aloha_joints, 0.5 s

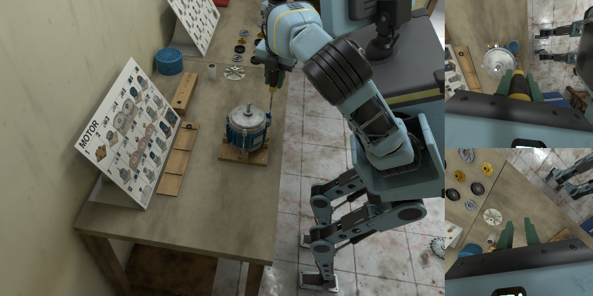R joints 147 71 -100 119 109 -103 -1, 396 -352 232, 0 0 -100, -77 64 0, 24. L joints 169 16 -114 106 144 -71 142, 369 16 294, -4 -10 -99, -95 31 0, 29. Torso joints 423. Base. Camera 374 877 927, 12 -66 -74, -98 -18 1
[2.950, 0.281, -1.994, 1.844, 2.507, -1.242, 2.480, 0.26, 2.557, 1.239, -1.741, 2.068, 1.898, -1.791, -0.025, 0.22, 0.423, 0.000, 0.000, 0.000]

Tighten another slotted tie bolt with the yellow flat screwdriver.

[2.845, 0.316, -1.905, 1.867, 2.397, -1.274, 2.494, 0.00, 2.554, 1.237, -1.744, 2.067, 1.896, -1.788, -0.025, 0.22, 0.424, 0.000, 0.000, 0.000]
